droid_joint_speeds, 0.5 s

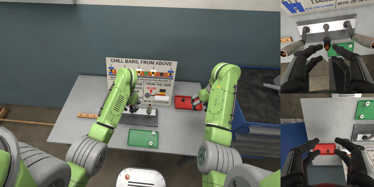R joints 13 -24 91 43 124 143 20, 473 -288 1024, 0 0 -100, -1 100 0, 40, tips 18 -28 147, 18 28 147, -18 28 146, -18 -28 146. L joints -15 -28 92 41 132 131 -131, 460 95 982, 0 0 -100, -15 -99 0, 23, tips 19 20 147, 18 -20 147, -18 -20 146, -18 20 146. Torso joints 800. Base. Head 5 55. Camera 105 5 1636, 57 5 -82, 9 -100 0

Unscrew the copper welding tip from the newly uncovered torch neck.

[0.00, -0.01, 0.05, -0.05, 0.01, -0.01, 0.01, 0.68, 0.000, 0.000, 0.000, 0.000, 0.000, 0.000, 0.000, 0.000, 0.000, 0.000, 0.000, 0.000, 0.00, 0.00, -0.04, 0.08, -0.04, 0.06, -0.04, 0.89, 0.000, -0.010, -0.003, 0.000, 0.011, -0.003, 0.000, 0.011, -0.002, 0.000, -0.010, -0.002, -0.006, 0.000, 0.000, 0.000, 0.00, 0.00]
